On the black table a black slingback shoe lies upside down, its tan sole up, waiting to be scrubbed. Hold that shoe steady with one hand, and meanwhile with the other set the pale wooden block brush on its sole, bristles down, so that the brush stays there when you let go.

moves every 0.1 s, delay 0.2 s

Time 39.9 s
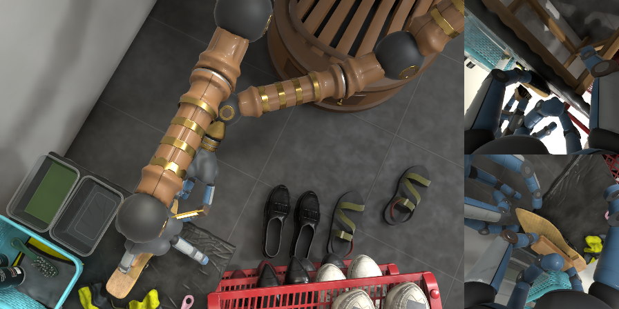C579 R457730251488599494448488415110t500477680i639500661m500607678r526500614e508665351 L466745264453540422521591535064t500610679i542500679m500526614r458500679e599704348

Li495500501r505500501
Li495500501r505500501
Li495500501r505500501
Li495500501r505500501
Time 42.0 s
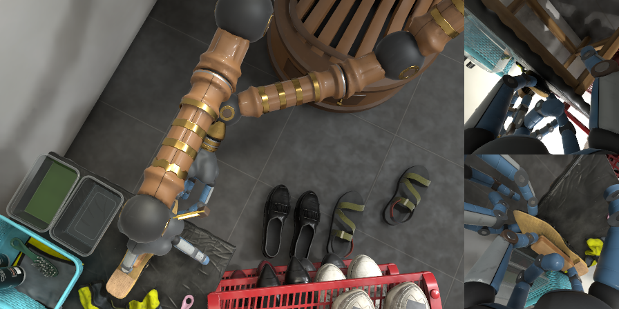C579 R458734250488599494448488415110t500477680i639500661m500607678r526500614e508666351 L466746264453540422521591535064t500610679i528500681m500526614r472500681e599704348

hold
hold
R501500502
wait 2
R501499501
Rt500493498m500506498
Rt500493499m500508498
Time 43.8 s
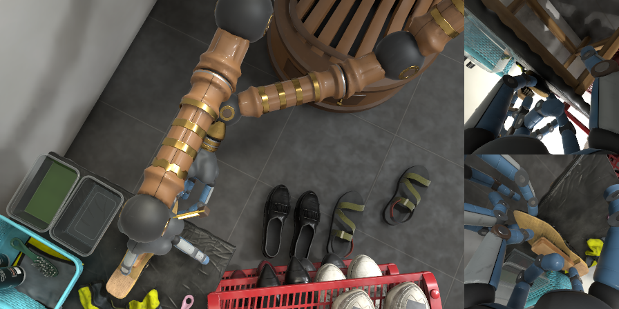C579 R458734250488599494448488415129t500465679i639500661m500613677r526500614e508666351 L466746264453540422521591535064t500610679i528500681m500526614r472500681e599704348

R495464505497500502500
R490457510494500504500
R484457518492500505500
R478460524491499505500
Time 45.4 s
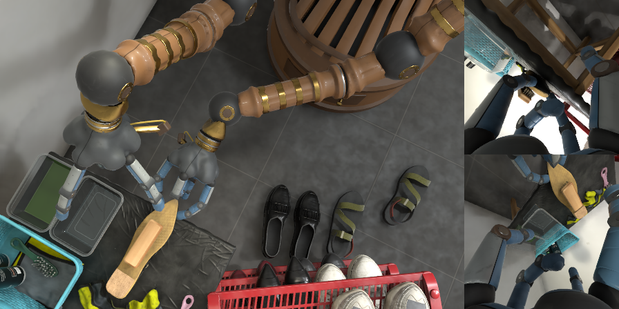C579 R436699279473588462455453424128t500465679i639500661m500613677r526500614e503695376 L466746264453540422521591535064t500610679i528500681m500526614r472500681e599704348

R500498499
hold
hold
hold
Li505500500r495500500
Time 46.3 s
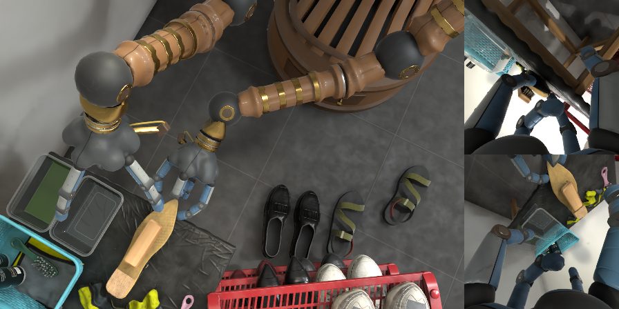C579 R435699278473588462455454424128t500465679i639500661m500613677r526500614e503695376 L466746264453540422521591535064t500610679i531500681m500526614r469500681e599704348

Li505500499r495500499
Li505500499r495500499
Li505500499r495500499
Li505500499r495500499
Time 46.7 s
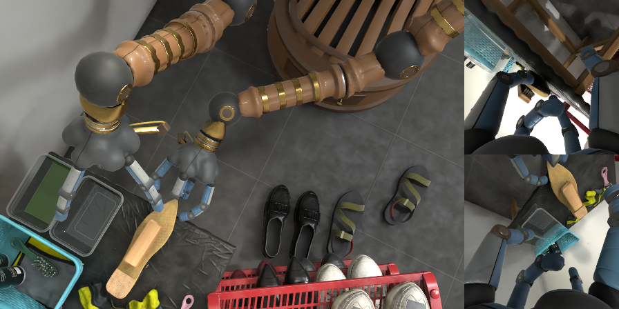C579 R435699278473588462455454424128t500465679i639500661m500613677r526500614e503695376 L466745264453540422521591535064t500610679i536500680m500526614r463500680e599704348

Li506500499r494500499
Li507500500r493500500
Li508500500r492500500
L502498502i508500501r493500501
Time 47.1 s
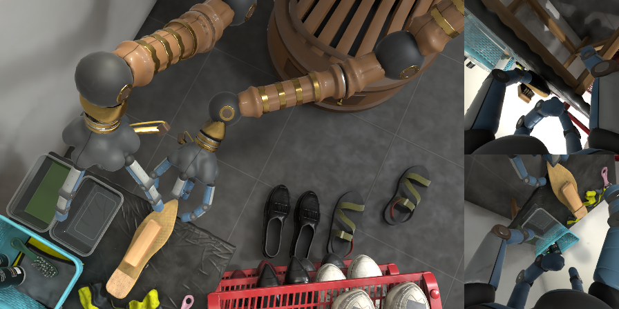C579 R435699278473588462455454424128t500465679i639500661m500613677r526500614e503695376 L466746264453540422521591535064t500610679i543500678m500526614r456500678e599704348

L507495510503500498500r495500500
L514490518507500496500i503500500
L521484525510500494500
L526481528512500492500
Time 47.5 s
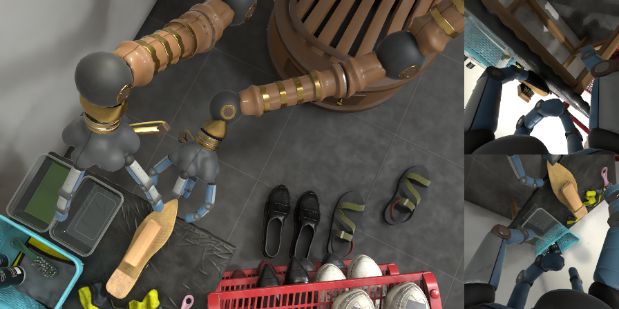C579 R435699278473589462455454424128t500465679i639500661m500613677r526500614e503695376 L468744267453544423523590538064t500610679i551500679m500526614r449500679e602707350

L529478527514499492500
L530476524514499491500
L531476521513499491500e504499495
L530476516512499492500e501497493
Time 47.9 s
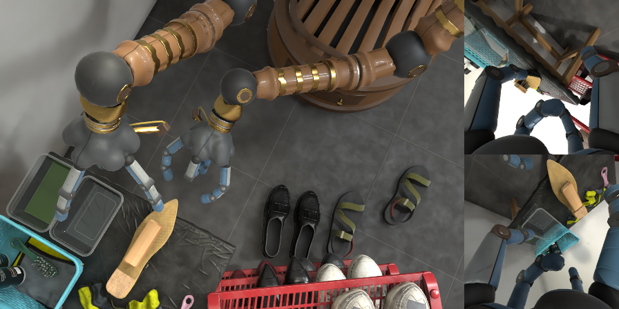C579 R435699279473588462455454424128t500465679i639500661m500613677r526500614e503695376 L478738278458560432531580552064t500610679i552500679m500526614r448500679e607711352

L525480511510499493500
L519485507508499495500
L511491503505500497500
hold
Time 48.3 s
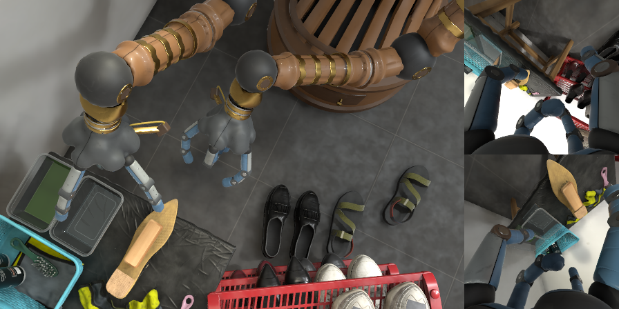C579 R435699278473588462455454424128t500465679i639500661m500613677r526500614e503695376 L490729286465575444539566564064t500610679i552500679m500526614r448500679e609712351

hold
hold
hold
hold
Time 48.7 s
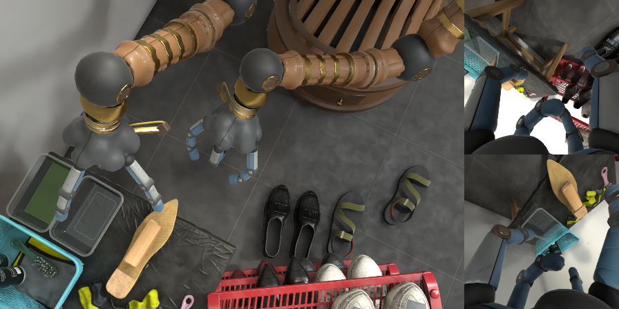C579 R435699278473588462455454424128t500465679i639500661m500613677r526500614e503695376 L493727287467578447541562567064t500610679i552500679m500526614r448500679e609711350

hold
hold
hold
hold
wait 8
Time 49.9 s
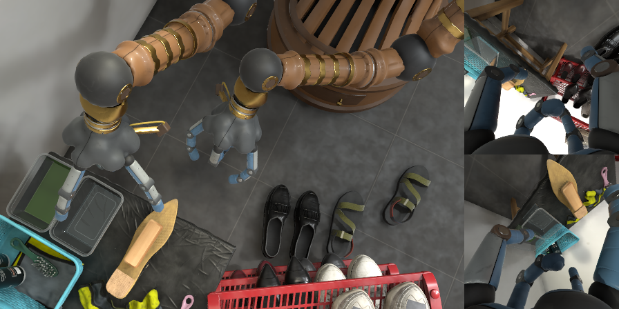C579 R435699278473588462455454424128t500465679i639500661m500613677r526500614e503695376 L493727287467578447541562567064t500610679i552500679m500526614r448500679e609711350

done
